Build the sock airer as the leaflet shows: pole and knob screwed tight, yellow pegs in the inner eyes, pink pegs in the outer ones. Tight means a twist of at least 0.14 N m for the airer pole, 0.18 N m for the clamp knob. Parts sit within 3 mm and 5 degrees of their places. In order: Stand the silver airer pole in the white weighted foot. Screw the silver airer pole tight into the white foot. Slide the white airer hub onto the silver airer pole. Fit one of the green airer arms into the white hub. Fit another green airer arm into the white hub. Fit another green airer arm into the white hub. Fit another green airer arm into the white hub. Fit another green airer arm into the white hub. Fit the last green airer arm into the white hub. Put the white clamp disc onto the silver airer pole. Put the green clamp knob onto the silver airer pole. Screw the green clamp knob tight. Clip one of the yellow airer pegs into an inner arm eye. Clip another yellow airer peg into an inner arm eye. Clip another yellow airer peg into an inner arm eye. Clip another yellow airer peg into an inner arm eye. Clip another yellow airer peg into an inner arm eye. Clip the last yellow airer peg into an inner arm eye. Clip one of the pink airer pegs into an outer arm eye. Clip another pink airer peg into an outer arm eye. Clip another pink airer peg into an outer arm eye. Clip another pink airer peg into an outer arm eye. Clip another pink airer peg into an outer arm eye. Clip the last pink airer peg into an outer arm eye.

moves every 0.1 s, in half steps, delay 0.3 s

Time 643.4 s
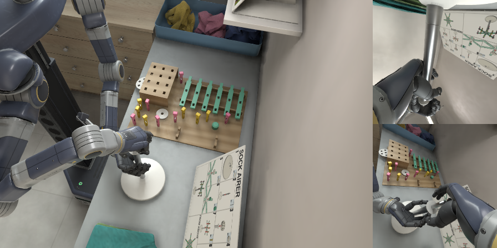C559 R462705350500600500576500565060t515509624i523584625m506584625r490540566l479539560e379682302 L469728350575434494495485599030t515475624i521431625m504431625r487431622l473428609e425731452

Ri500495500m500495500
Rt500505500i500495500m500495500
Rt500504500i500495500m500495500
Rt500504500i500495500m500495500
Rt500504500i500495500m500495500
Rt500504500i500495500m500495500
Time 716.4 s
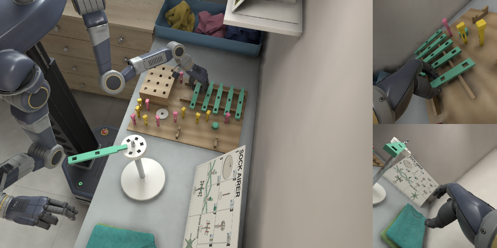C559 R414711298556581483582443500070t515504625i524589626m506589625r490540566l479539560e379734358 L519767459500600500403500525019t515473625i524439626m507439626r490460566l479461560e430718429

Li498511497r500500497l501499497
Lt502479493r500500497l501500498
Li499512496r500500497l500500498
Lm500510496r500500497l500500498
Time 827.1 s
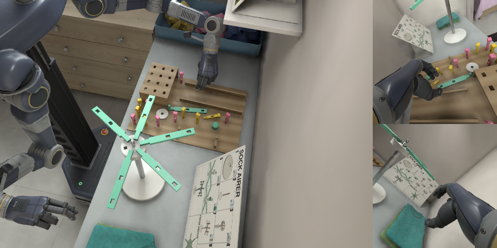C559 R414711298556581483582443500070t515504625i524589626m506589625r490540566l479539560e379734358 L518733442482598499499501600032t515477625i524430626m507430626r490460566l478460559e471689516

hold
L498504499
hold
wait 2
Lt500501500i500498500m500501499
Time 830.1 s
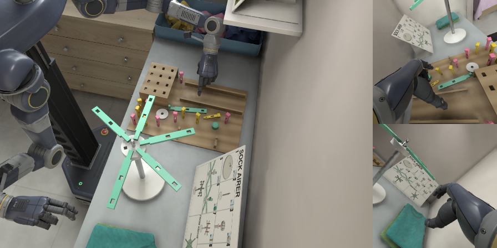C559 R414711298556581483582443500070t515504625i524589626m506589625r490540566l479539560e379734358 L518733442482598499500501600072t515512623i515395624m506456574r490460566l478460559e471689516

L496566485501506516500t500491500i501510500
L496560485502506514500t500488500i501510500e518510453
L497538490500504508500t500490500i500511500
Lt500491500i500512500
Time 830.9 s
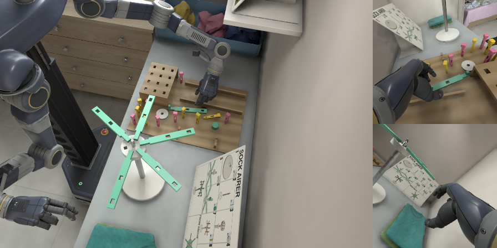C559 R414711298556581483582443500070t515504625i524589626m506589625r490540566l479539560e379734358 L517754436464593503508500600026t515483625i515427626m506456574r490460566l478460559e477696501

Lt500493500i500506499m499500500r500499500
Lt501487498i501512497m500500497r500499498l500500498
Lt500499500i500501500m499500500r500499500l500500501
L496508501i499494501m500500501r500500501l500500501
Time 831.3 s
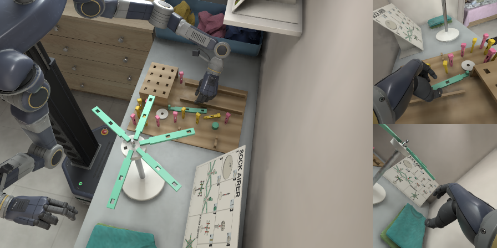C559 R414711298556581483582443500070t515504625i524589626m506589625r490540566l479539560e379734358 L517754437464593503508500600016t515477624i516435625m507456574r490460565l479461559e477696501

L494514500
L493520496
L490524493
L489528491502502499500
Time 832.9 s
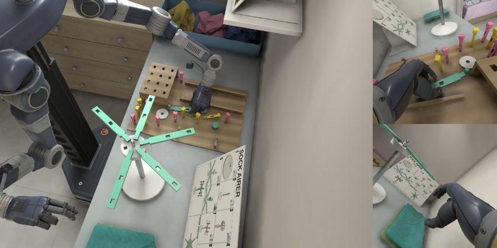C559 R414711298556581483582443500070t515504625i524589626m506589625r490540566l479539560e379734358 L511768433464593504508499600015t515475624i515432625m506456574r490459566l479461560e474702498

L498510501
L498512499
L498512499
L496512499
L496510501
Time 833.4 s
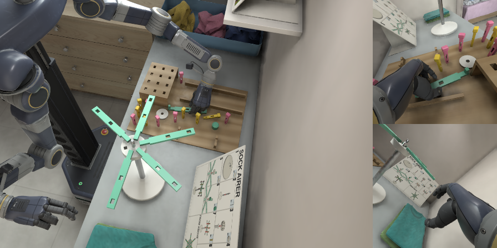C559 R414711298556581483582443500070t515504625i524589626m506589625r490540566l479539560e379734358 L511769433464593504508499600015t515475624i515432625m506456574r490459566l479461560e474702498

L496510501
L496510501
R498502501 L498502501
Li500499500
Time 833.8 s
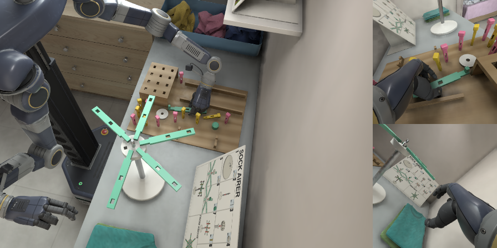C559 R414711298556581483582443500070t515504625i524589626m506589625r490540566l479539560e379734358 L510771433464593504508499600015t515475624i515432625m506456574r490459566l479461560e473703497

hold
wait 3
L499500498
hold
L498504499
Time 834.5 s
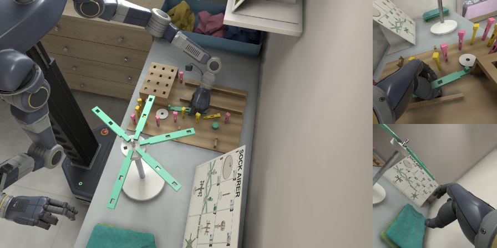C559 R414711298556581483582443500070t515504625i524589626m506589625r490540566l479539560e378734358 L510772433464593504508499600016t515475624i515432625m506456574r490459566l479461560e473703497

L498506499
L498508501
L498508501
hold
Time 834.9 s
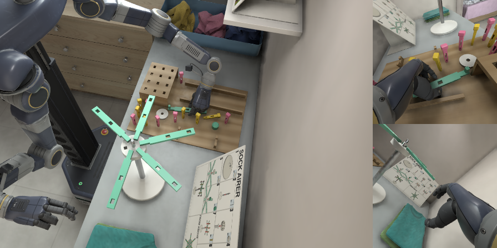C559 R414711298556581483582443500070t515504625i524589626m506589625r490540566l479539560e378734358 L510772432464593504508499600016t515475624i515432625m506456574r490459566l479461560e473703497

hold
L496510501
Lt499499500i499500500
hold
hold
Lt499499500
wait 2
L498510501t499495500i500504500
hold
Li500504500
Lt499494500i500505500
Lt499494499
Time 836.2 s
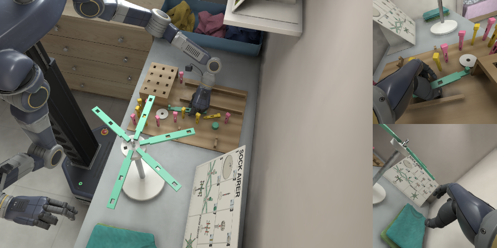C559 R414711298556581483582443500070t515504625i524589626m506589625r490540566l479539560e378734358 L510772432464593504508499600016t515475624i515432625m506456574r490459566l479461560e473703496

L496512499t499493499i500505500
Lt499492499i501505500
Lt499495499i500503499
Lt499490497i501507497m500500499r500500498l500500498
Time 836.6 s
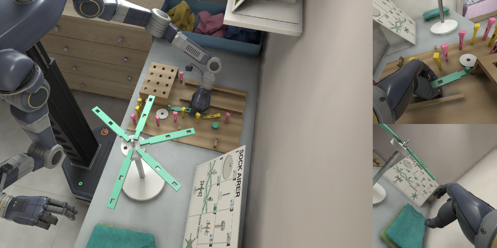C559 R414711298556581483582443500070t515504625i524589626m506589625r490540566l479539560e379734358 L511772432464593504508499600012t516474625i515438625m506456574r490459566l479461560e474703496

Lt500484495i502512495m500500497r500500497
Lt500483495i502513495l501500497
Li502512496m500500497r500500497
Lm500500497r500500497l501499497
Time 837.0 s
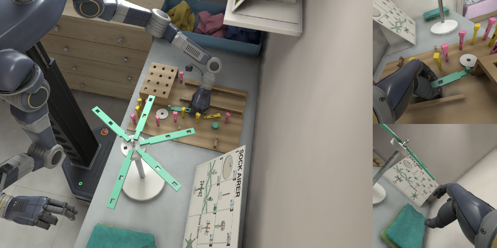C559 R414711298556581483582443500070t515504625i524589626m506589625r490540566l479539560e378734358 L511772432464593504508499600010t516473625i516440625m506456574r490459566l479461559e474703496

Lm500500497r500500497
Lm500500497r500500497l500500498
L496510499m500500497r500500497l500500498
L496508499
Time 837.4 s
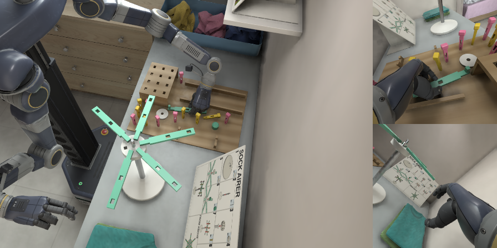C559 R414711298556581483582443500070t515504625i524589626m506589625r490540566l479539560e379734358 L511772432464593504508499600009t516472624i516440625m506456570r490460562l479461556e474703496

Lm500500497r500499498l500499498
L498506499
L498504499m500500497r500499498
L498502499
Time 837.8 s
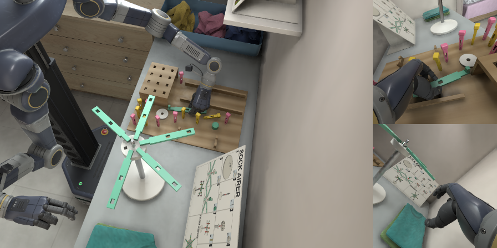C559 R414711298556581483582443500070t515504625i524589626m506589625r490540566l479539560e378734358 L511772432464593504508499600009t516472624i516440625m506456566r490460558l479460553e474703496

L498500501m500499498r499499499l500499499
L500500500t500489497i501508497
L500500500t501493499i501505499m500499500r499498499
Lm500500501r500499500l500500501
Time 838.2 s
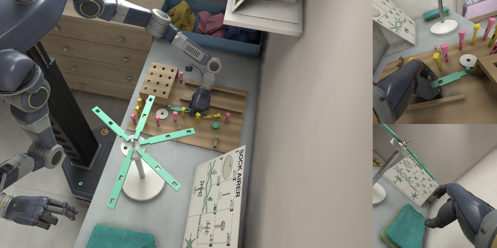C559 R414711298556581483582443500070t515504625i524589626m506589625r490540566l479539560e378734358 L510772432464593504509499600009t516472624i516440625m506456563r490459557l479459552e473703496

Lm500501502r500500501
Li501507498
hold
hold
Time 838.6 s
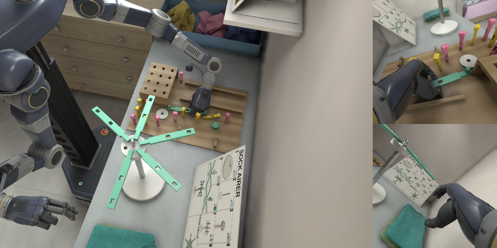C559 R414711298556581483582443500070t515504625i524589626m506589625r490540566l479539560e378734358 L511771432464593504508499600010t516471625i516438626m506455563r490457556l478459552e474703496

L500500500
L500498500
L501498502
L501498502
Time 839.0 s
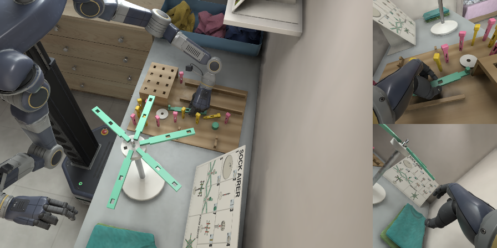C559 R414711298556581483582443500070t515504625i524589626m506589625r490540566l479539560e378734358 L511771432464593504508499600009t516471625i516438626m506456564r490458557l478459552e474703496

L502498501
L500498500
hold
hold
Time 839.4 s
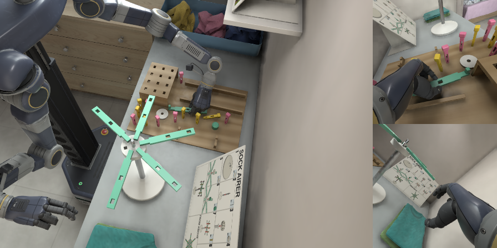C559 R414711298556581483582443500070t515504625i524589626m506589625r490540566l479539560e378734358 L511770432464593504508499600009t516471625i516438626m506456564r490458557l478459552e474703496

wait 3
L501500502
L502498501
L503494503
L504492505
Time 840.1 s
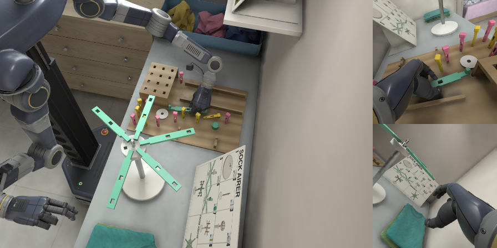C559 R414711298556581483582443500070t515504625i524589626m506589625r490540566l479539560e378734358 L511770432464593504508499600009t516471625i516438626m506456564r490458557l478459552e474703496

L504492505
L503494503
L501494504
L501496502
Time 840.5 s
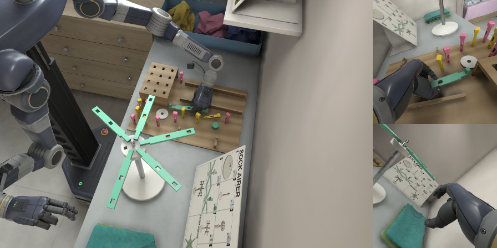C559 R414711298556581483582443500070t515504625i524589626m506589625r490540566l479539560e378734358 L512768433464593504508499600009t516471625i516438626m506456564r490458557l478459552e474702497

hold
hold
hold
L504498505498498501500
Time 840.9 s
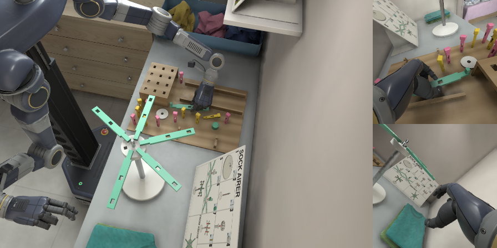C559 R414711298556581483582443500070t515504625i524589626m506589625r490540566l479539560e378734358 L513767433464593504508499600009t516471625i516438626m506456564r490458557l478459552e475701497

L509492510499496502500t502493498m500500501r500500501
L515488514499492502500
L520486517499488504500
L521488523501484504500
L519494524501484502500
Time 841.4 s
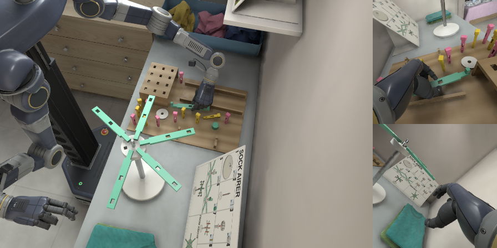C559 R414711298556581483582443500070t515504625i524589626m506589625r490540566l479539560e378734358 L514766434463593503507500600009t516471625i516438626m506456564r490458557l478459552e475701497

L515498523501484502500
L514500521501482502500
L512502519500482500500e492498521
L511502516500482500500
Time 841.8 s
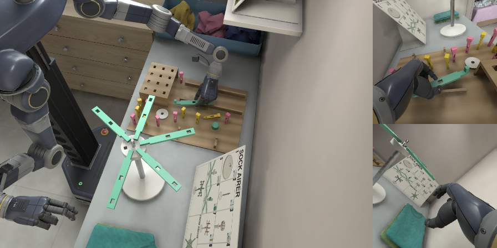C559 R414711298556581483582443500070t515504625i524589626m506589625r490540566l479539560e378734358 L518763438461592498496500600009t517471624i516438626m506456565r490458558l478459552e475700499

L511502516500482500500
L508502514500482500500
L506502515500482500500
L506502515499482498500
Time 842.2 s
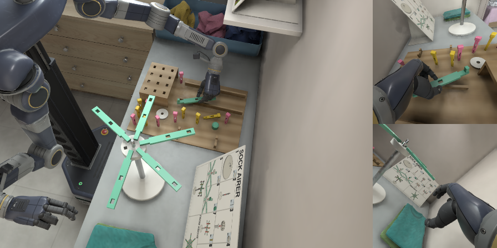C559 R414711298556581483582443500070t515504625i524589626m506589625r490540566l479539560e379734358 L522762442461592493483500598009t517471624i516438626m506456565r490458558l478459552e473700503

L506502515499484498500t500494499
L506502515500484500500
L506504513500482500500
L506504513500482500500
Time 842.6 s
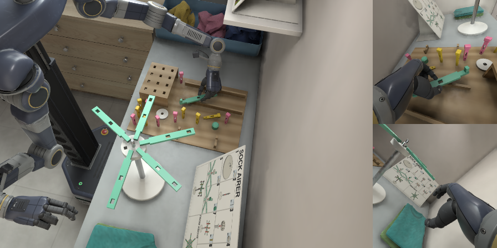C559 R414711298556581483582443500070t515504625i524589626m506589625r490540566l479539560e379734358 L524762445462592488469500595009t517471624i516438626m506456565r490458558l478459552e469702508

L506502515500482500500
L508500512500482500500
L508502512500482500500e488500516
L506504515500482500500
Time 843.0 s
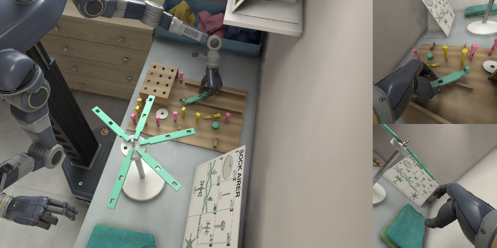C559 R414711298556581483582443500070t515504625i524589626m506589625r490540566l479539560e379734358 L525763448464592483457500590009t517472625i516439625m506456565r490458558l478459552e466703511

L506502515500482500500
L504502513498484501500
L501502512500484500500
L501504510500482500500
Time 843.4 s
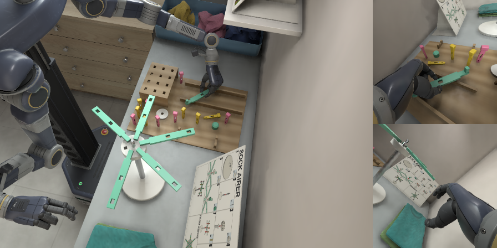C559 R414711298556581483582443500070t515504625i524589626m506589625r490540566l479539560e379734358 L527763451467592478445500583009t517472625i516439625m506456565r490458558l478459552e463704514

L500504508500482500500
L500504506500482500500
L498502507500482500500
L496502507500482500500
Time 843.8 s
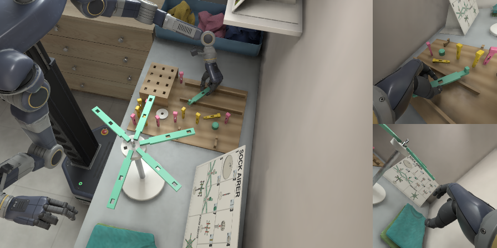C559 R414711298556581483582443500070t515504625i524589626m506589625r490540566l479539560e379734358 L528763453470592474434500575009t517472625i516439625m506456565r490458558l478459552e458705517

L496504509500482500500e481502514
L498504509498482501500
L498504509500484500500
L498502507500484500500
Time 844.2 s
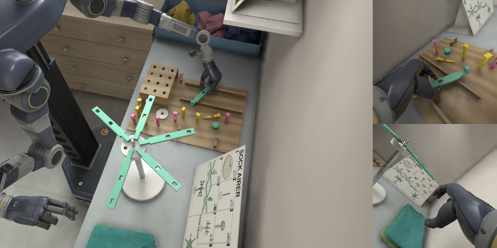C559 R414711298556581483582443500070t515504625i524589626m506589625r490540566l479539560e379734358 L528763454473592470424500566009t517472625i516439625m506456565r490458558l478459552e454707520

L498502509500482500500
L498502509500482500500
L498502507500482500500
L498504507500482500500t499493499i501507498e484502511
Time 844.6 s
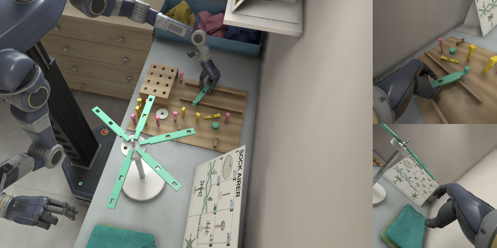C559 R414711298556581483582443500070t515504625i524589626m506589625r490540566l479539560e379734358 L528763456477591466417500555009t517472625i516439625m506456565r490458558l478459552e450708522

L498504507500482500500
L498502509498484501500
L498502507498484501500
L498504507500482500500
